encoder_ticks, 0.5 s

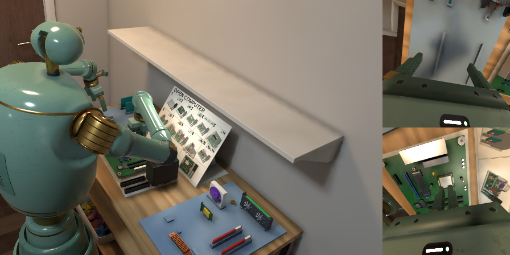R joints 62 11 -64 97 107 -139 50, 445 -21 88, 0 0 -100, 96 -28 0, 9. L joints 50 64 -45 118 96 -104 67, 468 320 123, 25 -4 -97, -17 -98 0, 110. Torso joints 299. Base. Camera -404 -942 964, 68 51 -53, 66 -75 11
2753,2176,1322,3149,3270,470,2620,9,2614,2772,1534,3393,3144,864,2815,110,299,0,0,2048

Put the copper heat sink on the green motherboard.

2789,2224,1313,3209,3346,452,2667,25,2613,2771,1534,3391,3142,865,2814,110,300,0,0,2048
